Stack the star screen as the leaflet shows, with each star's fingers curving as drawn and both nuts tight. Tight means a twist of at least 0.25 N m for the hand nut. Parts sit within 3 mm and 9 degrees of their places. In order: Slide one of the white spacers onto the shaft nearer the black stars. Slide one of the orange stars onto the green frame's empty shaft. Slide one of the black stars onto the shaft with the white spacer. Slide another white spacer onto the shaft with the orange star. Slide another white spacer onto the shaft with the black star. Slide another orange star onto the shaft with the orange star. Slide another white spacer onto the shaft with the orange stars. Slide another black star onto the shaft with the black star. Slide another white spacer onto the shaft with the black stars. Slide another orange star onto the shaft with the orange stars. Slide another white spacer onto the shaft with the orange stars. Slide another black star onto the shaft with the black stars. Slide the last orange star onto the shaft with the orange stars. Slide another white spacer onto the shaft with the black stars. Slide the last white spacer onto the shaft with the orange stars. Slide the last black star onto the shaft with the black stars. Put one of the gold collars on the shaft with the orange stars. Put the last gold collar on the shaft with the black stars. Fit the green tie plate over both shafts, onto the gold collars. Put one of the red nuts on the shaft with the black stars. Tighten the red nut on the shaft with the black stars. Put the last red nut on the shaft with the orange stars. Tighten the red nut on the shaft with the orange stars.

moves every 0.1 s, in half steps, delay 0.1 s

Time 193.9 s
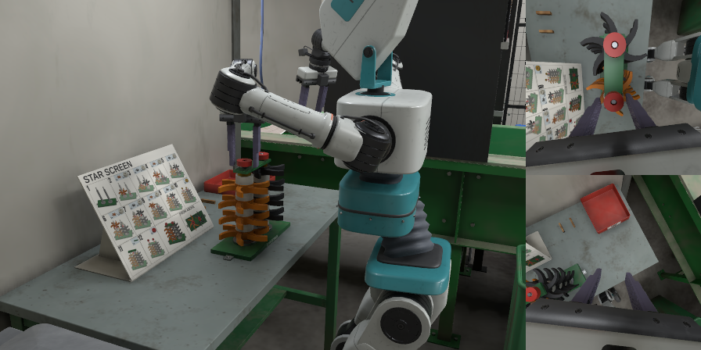C516 R539572688487596523587500550057e608530711 L488594609500600500599500483058e485532534

L500500500500398500500
L500500500500398500500
L500500500500398500500e511478500
L500500500500398500500
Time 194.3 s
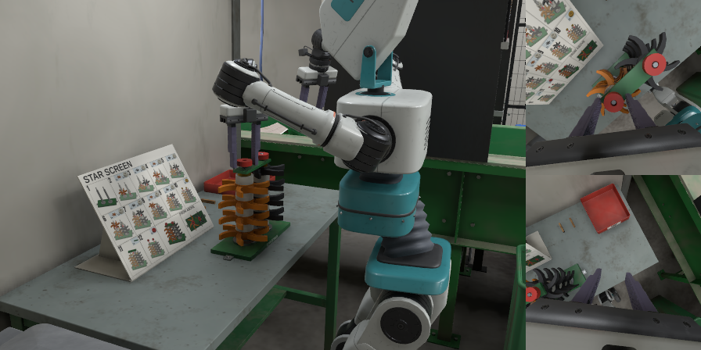C516 R539572688487596523587500550057e608530711 L488594609500600500581500558058e487527534

L502500501501398498500e513476500
L500500500501398498500
L499498502500398500500
L500500500500398500500e516474504
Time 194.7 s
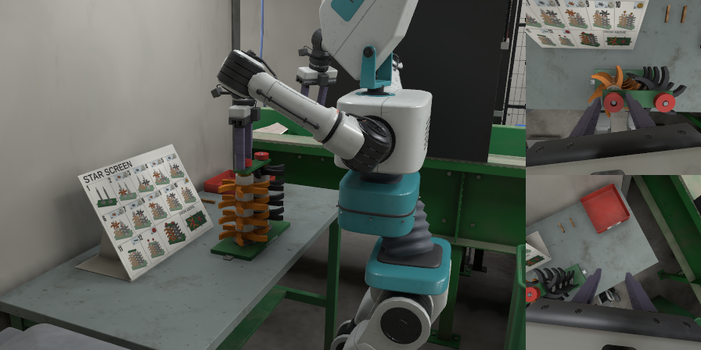C516 R539572688487596523587500550057e608530711 L488594609500600500516500599058e489522534

L500500500500396500500
L500500500500398500500e520472503
L500500500500398500500
L500500500500398500500
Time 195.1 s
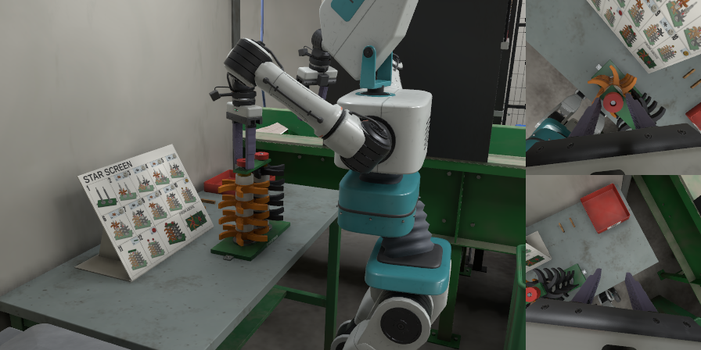C516 R539572688487596523587500550057e608530711 L488594609500600500441500581058e493516535

L500500500500422500500
L500500500500462500500
Le506492500
hold
